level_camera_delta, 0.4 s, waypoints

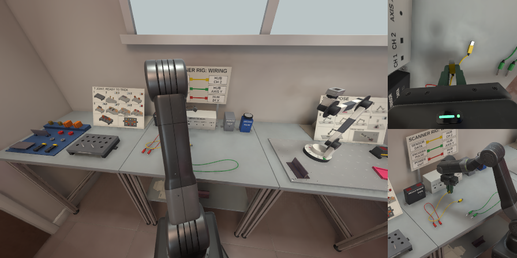R -77 498 668, 0 100 1, 26 0 -97, 14. Base. Head -6 36. Camera 589, 0 59 81, 100 0 0

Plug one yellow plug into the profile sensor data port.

R426492547499429501494 B500500500
